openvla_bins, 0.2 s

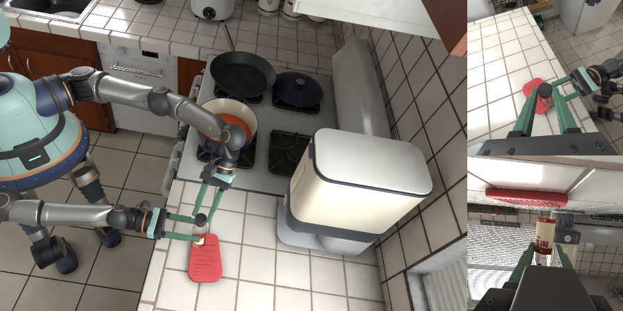R -105 218 936, 98 19 7, 11 -78 61, 40. L -84 160 871, -36 90 24, -90 -40 16, 30. Camera 981, 13 -60 -79

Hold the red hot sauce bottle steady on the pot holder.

128 128 128 128 128 128 5 128 128 128 127 130 131 0
